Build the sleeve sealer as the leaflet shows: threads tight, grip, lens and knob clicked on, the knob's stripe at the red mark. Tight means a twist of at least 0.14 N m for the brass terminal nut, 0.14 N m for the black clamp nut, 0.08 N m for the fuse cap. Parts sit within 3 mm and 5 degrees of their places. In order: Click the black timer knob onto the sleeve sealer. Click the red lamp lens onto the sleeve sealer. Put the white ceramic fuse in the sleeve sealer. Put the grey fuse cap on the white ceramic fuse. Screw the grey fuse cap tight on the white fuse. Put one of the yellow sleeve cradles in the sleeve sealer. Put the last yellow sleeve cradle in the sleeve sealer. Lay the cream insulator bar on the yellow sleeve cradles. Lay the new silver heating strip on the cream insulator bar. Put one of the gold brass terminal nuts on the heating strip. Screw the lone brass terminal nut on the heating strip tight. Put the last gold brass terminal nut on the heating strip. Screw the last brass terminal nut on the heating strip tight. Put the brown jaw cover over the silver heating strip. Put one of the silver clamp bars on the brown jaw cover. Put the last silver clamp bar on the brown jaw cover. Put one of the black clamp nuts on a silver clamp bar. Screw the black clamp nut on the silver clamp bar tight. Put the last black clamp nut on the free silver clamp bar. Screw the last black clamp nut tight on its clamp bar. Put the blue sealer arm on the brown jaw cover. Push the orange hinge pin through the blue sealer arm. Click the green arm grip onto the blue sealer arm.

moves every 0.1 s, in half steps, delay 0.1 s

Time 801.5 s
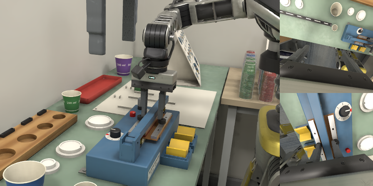C519 R513587456500600500405500531034e533525524 L493524369500600500531500595110e537500322

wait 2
R500490500
R500472500
R499458507500504500500
R500454518499512503500
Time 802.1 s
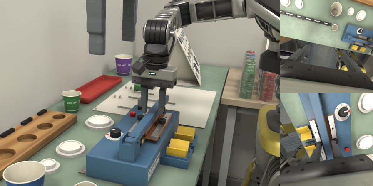C519 R513584456500600500405500531034e533524525 L493524369500600500531500595110e537500322

R500462530499522503500
R500478538498530505500
R499492546498534505500
R500496547498536505500
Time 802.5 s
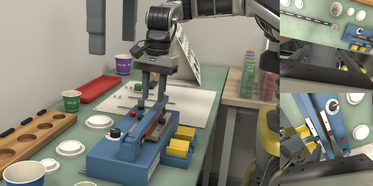C519 R513577464496600499414497550034e537520533 L493524369500600500531500595110e537501322

R500496547498536505500
R501496549498536505500
R501496549498536505500
R500496547498536505500
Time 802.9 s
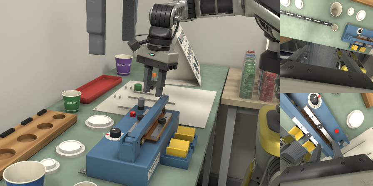C519 R513576474492600499430495572034e543520542 L493524369500600500531500595110e537501322

R501498545498536505500
R500498547498534505500
R501498549498534505500
R501498549497536504500
